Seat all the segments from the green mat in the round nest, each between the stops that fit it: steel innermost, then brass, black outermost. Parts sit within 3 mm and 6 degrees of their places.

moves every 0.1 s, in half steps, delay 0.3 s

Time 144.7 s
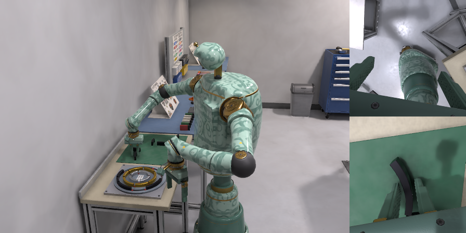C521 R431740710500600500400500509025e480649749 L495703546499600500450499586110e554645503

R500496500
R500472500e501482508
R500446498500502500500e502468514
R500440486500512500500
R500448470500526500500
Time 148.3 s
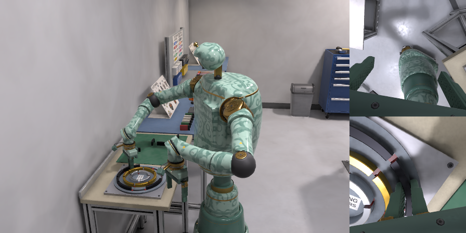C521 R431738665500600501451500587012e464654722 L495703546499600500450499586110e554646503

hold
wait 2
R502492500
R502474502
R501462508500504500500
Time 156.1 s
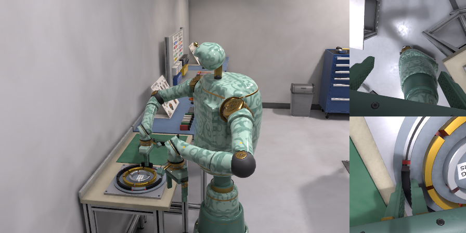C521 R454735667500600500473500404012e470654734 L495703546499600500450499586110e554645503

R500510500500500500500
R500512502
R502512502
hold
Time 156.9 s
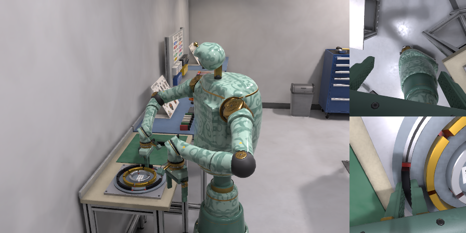C521 R454738667501600500473500404012e470656733 L495703546499600500450499586110e554645503

hold
hold
R502484502
R502464502
R501460512
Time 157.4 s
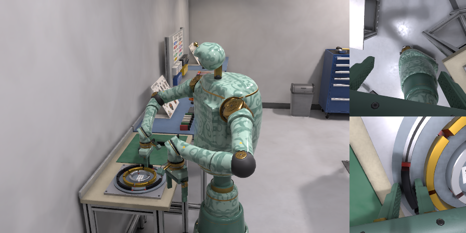C521 R454738667501600500473500404025e470656733 L495703546499600500450499586110e554645503

R505468528
R511480555500498500500
R516490579
R520498596500498500500
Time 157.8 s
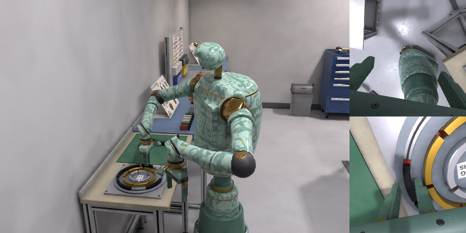C521 R454733668501600500473500404025e470653735 L495703546499600500450499586110e554645503

R521498606500498500500
R521500608500498500500
R521500608502498500500
R521500608502498500500
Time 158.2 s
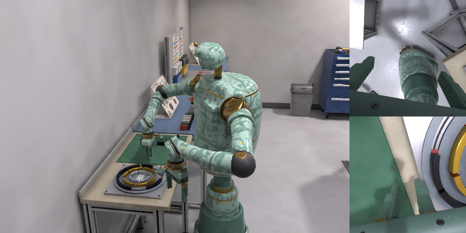C521 R457730683501600500474500403025e478648747 L495703546499600500450499586110e554645503

R522498610500498500500
R524500610500498500500
R522500610500498500500
R521500608500498500500
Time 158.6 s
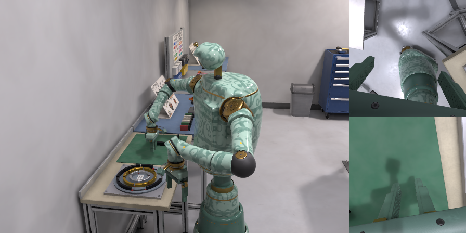C521 R461730706500600500476500403025e493640761 L495703546499600500450499586110e554645503

R521498608500498500500
R520500598502496500500
R517500585
R512502561
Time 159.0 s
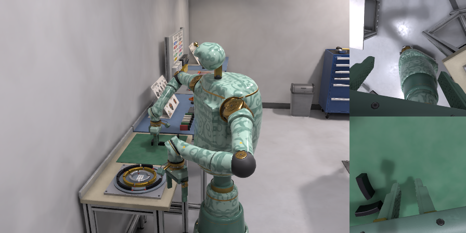C521 R465730729500600499477500403025e507631769 L495703546499600500450499586110e554645503

R507500539e519494506
R504500520
R501500508500498502500
hold
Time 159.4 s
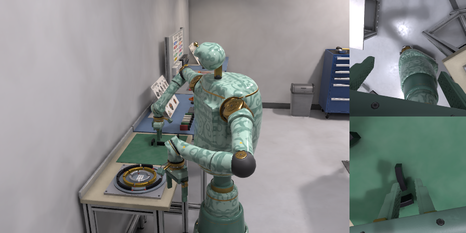C521 R469730747500600500479500402025e515625771 L495703546499600500450499586110e554645503

R500500500500500500500
R502498498
hold
R500500500
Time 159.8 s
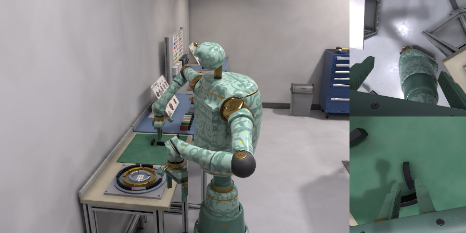C521 R469730750500600500480500402025e517625772 L495703546499600500450499586110e554645503

R502516500
R506536497500502500500
R506544497
R504540500
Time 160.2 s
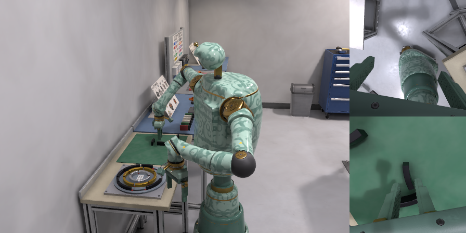C521 R469730749500600500479500402025e517625772 L495703546499600500450499586110e554645503

R502528500
R500516500
hold
hold
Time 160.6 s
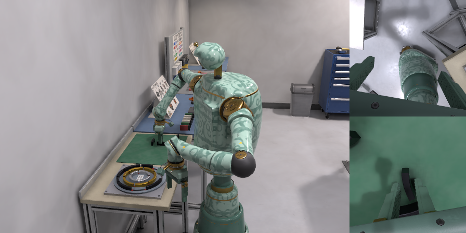C521 R470739749500600500478500402025e512629770 L495703546499600500450499586110e554645503

R500498500500500500475
hold
R500500500
hold
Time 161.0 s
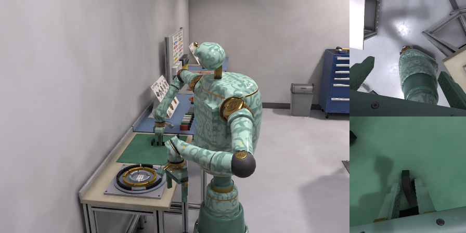C521 R470740749500600500478500402025e511629770 L495703546499600500450499586110e554645503

R500498500
R502476500
R502450498
R502442486500508500500
R502448469500518500500
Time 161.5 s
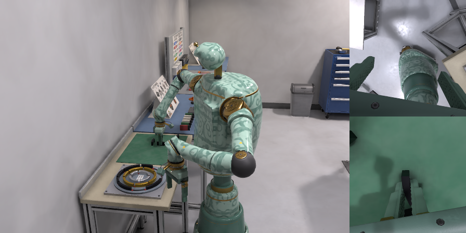C521 R470740749500600500478500402012e511629770 L495703546499600500450499586110e554645503

R501464443500526500500
R504478417500532500500
R503490397500536500500
R504496389498538498500
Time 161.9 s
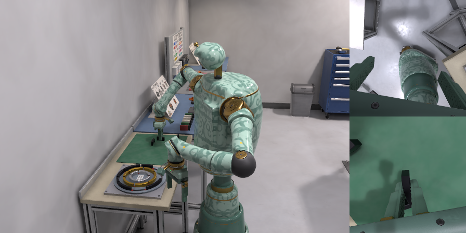C521 R471728743500600500468500405012e516625771 L495703546499600500450499586110e554645503

R506500384498538498500
R506500382498538500500
R506498382500538500500
R506498384500538500500e422554453
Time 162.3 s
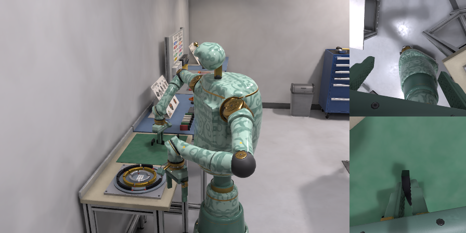C521 R471727723500600500447500415012e510629770 L495703546499600500450499586110e554645503

R506500384498538500500e418552442
R506500384498538500500
R506498382498538500500
R506498384500538500500
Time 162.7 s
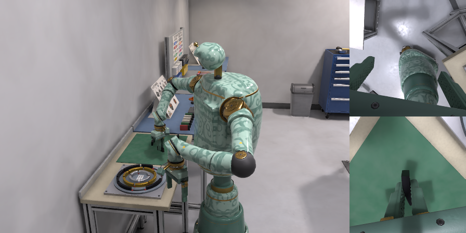C521 R473727699500600500426500433012e495640763 L495703546499600500450500586110e553645503

R506498384500538500500
R506498384498538500500
R506498384498538500500
R506498384498538500500
